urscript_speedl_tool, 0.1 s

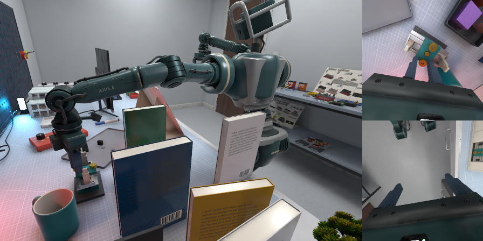R 146 143 1247, 0 100 0, -87 0 -50, 110. L -296 343 443, 0 100 0, 72 0 -69, 27. Base. Camera 432, 2 38 93, 100 -5 0

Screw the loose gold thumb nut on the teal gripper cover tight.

speedl(in_tool([0.000, 0.000, 0.000, 0.00, 0.00, 0.00]), a=5) # right
rq_move(0) # right
speedl(in_tool([0.000, 0.001, 0.005, -0.01, 0.00, -1.99]), a=5) # left
rq_move(195) # left
set_base([0.000, 0.000, 0.00])
